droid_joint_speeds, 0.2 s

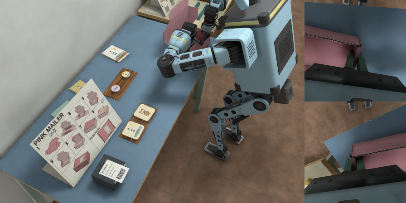R joints 115 36 -108 126 -102 76 -89, 367 -129 840, 1 -1 -100, -1 100 -1, 9. L joints 90 35 -78 124 -110 98 -95, 378 116 852, 0 -1 -100, -1 100 -1, 10. Torso joints 413. Base. Camera -253 1346 2041, 38 -52 -77, -81 -59 0

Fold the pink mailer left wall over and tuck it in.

[0.00, 0.00, 0.00, 0.00, 0.00, 0.00, 0.00, 0.96, 0.00, 0.01, 0.00, 0.00, 0.00, 0.00, -0.01, 0.95, 0.000, 0.000, 0.000, 0.00]
